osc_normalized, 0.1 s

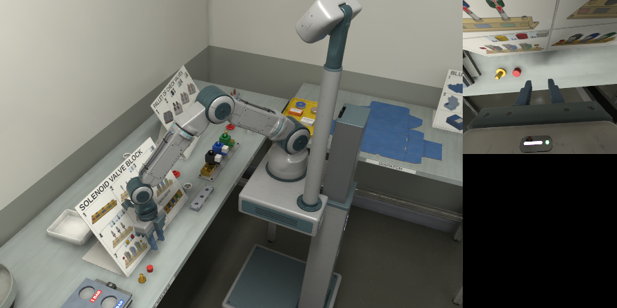R 345 491 78, -17 -1 -98, 2 -100 1, 33. Base. Camera -262 1230 1148, 33 -73 -60, -91 -42 1

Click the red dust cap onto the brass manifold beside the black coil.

[-0.006, 0.091, -0.032, 0.000, 0.000, 0.000, 0.39, 0.000, 0.000, 0.000]
